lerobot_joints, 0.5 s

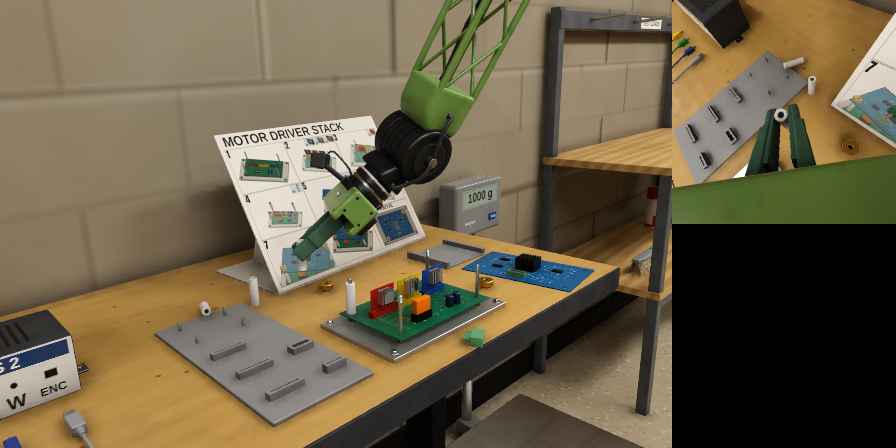R joints -3 52 100 129 28 28, 1045 144 895, 65 40 -64, 53 -85 1, 13. Torso joints 662. Base. Camera 649 840 1157, 41 -88 -26, -91 -41 -5
{"j1.pos": -3.2, "j2.pos": 51.7, "j3.pos": 100.1, "j4.pos": 128.8, "j5.pos": 27.9, "j6.pos": 28.2, "grip.pos": 12, "t1.pos": 662.2, "forward.pos": 0.0, "left.pos": 0.0, "turn_left.pos": 0.0}

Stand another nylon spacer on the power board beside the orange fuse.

{"j1.pos": -4.1, "j2.pos": 46.5, "j3.pos": 112.4, "j4.pos": 120.8, "j5.pos": 36.3, "j6.pos": 23.5, "grip.pos": 0, "t1.pos": 662.1, "forward.pos": 0.0, "left.pos": -0.1, "turn_left.pos": 0.0}
